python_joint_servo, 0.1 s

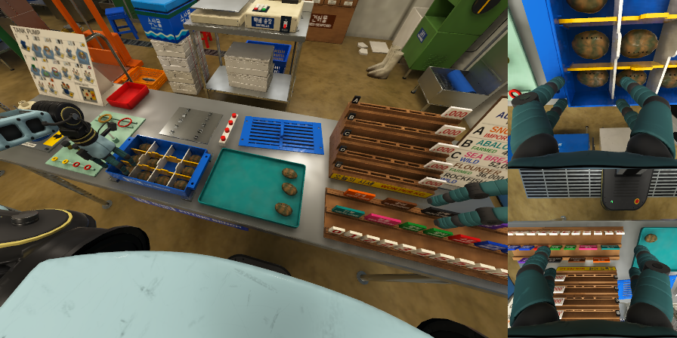R joints 109 90 -71 136 119 -115 -38, 283 -312 313, 0 0 -100, 0 100 0, 112, tips 19 -66 131, 19 66 131, -19 66 131, -19 -66 131. L joints 46 103 -69 94 -82 67 -101, 333 577 67, 0 0 -100, -5 -100 0, 76, tips 19 46 131, 19 -46 131, -19 -47 131, -19 45 131. Torso joints 685. Base. Camera 124 18 572, 52 14 -84, 25 -97 0
right.servo_j([1.901, 1.568, -1.242, 2.367, 2.073, -2.011, -0.657])
right.gripper.move(0.112)
right.move_thumb(0.019, -0.066, 0.131)
right.move_index(0.019, 0.066, 0.131)
right.move_middle(-0.019, 0.066, 0.131)
right.move_ring(-0.019, -0.066, 0.131)
left.servo_j([0.800, 1.790, -1.208, 1.645, -1.436, 1.161, -1.760])
left.gripper.move(0.076)
left.move_thumb(0.019, 0.046, 0.131)
left.move_index(0.019, -0.046, 0.131)
left.move_middle(-0.019, -0.047, 0.131)
left.move_ring(-0.019, 0.045, 0.131)
torso.move(0.685)
base.move(0.000, 0.000, 0.000)

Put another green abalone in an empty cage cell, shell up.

left.servo_j([0.806, 1.799, -1.193, 1.659, -1.435, 1.183, -1.752])
left.gripper.move(0.077)
left.move_index(0.019, -0.047, 0.131)
left.move_middle(-0.019, -0.046, 0.131)
left.move_ring(-0.019, 0.046, 0.131)
